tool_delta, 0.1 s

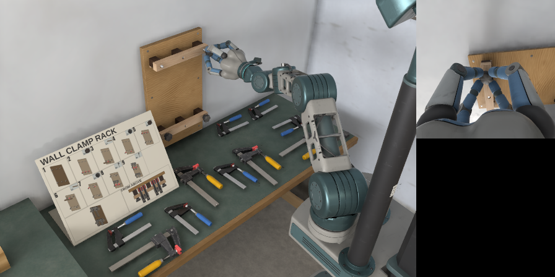R 16 703 1407, -65 0 76, -58 64 -50, 23, tips 0 -19 157, 21 0 157, 0 23 157, -21 0 157. Base. Camera 1119, 0 61 79, 100 0 0

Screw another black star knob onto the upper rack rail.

R500501503500500487485t500509496i483502492m501483492r517502492 B500500500
